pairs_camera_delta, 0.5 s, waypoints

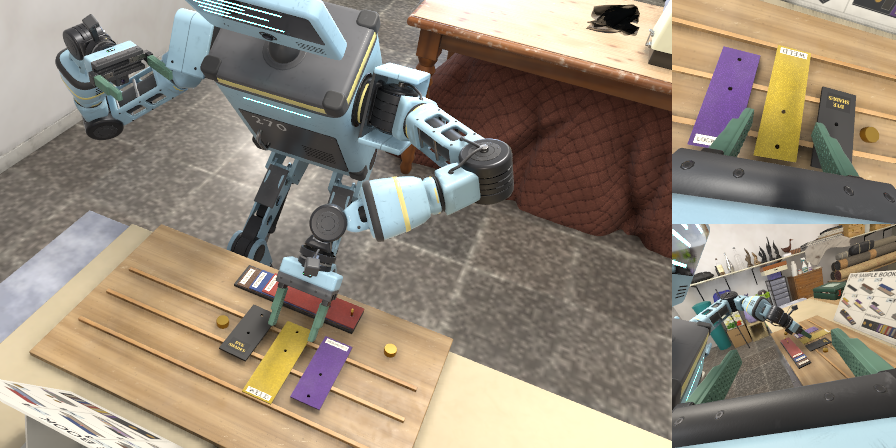R -394 -287 1233, 73 55 -41, -68 48 -56, 110. L -80 193 1138, -32 94 7, -91 -33 25, 72. Camera 1723, 8 -74 -67

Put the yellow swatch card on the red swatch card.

R: position x=+0 y=+0 z=+0 rotation rx=+0.0 ry=+0.1 rz=+0.1 | L: position x=-3 y=+23 z=+12 rotation rx=+0.1 ry=-0.2 rz=-0.2
